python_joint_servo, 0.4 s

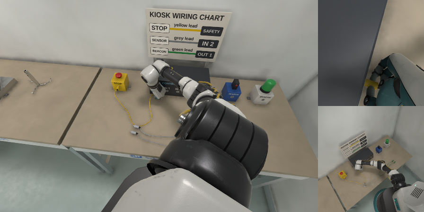R joints 11 49 64 -149 81 -25, 395 -573 37, 55 -16 -82, -82 -27 -50, 2, tips 17 35 106, 18 58 108, 7 45 63, -10 43 56, -22 42 50. Torso joints 433. Base. Head -57 53. Camera 31 -65 728, 33 -50 -80, -84 -55 0
arm.servo_j([0.190, 0.859, 1.118, -2.602, 1.418, -0.437])
arm.gripper.move(0.002)
arm.move_thumb(0.017, 0.035, 0.106)
arm.move_index(0.018, 0.058, 0.108)
arm.move_middle(0.007, 0.045, 0.063)
arm.move_ring(-0.010, 0.043, 0.056)
arm.move_little(-0.022, 0.042, 0.050)
torso.move(0.433)
base.move(0.000, 0.000, 0.000)
head.move(-0.988, 0.925)

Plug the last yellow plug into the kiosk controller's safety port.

arm.servo_j([0.212, 0.863, 1.075, -2.600, 1.405, -0.457])
arm.gripper.move(0.000)
arm.move_thumb(0.020, 0.055, 0.093)
arm.move_index(0.024, 0.037, 0.092)
arm.move_middle(0.007, 0.044, 0.063)
arm.move_little(-0.021, 0.041, 0.051)
